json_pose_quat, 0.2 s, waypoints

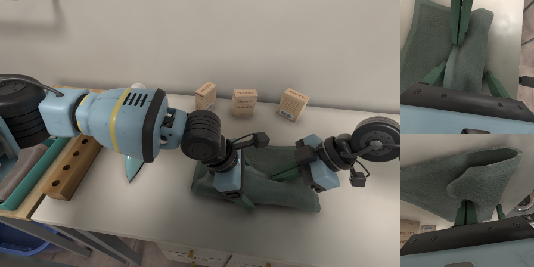R 466 -144 847, 0 57 -82, -100 0 0, 2. L 432 -73 842, 1 -56 -83, -100 0 -2, 89. Base. Head 9 49. Camera 201 12 1280, 65 10 -75, 15 -99 0
{"right": {"position": [0.466, -0.144, 0.847], "rotation": [0.212, -0.675, 0.675, 0.209], "gripper": 0.002}, "left": {"position": [0.432, -0.073, 0.842], "rotation": [0.202, 0.674, -0.677, 0.214], "gripper": 0.089}, "base": [0.000, 0.000, 0.000], "head": [0.152, 0.849]}

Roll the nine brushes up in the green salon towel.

{"right": {"position": [0.465, -0.144, 0.846], "rotation": [0.211, -0.675, 0.675, 0.209], "gripper": 0.000}, "left": {"position": [0.440, -0.073, 0.844], "rotation": [0.191, 0.670, -0.681, 0.227], "gripper": 0.095}, "head": [0.154, 0.849]}
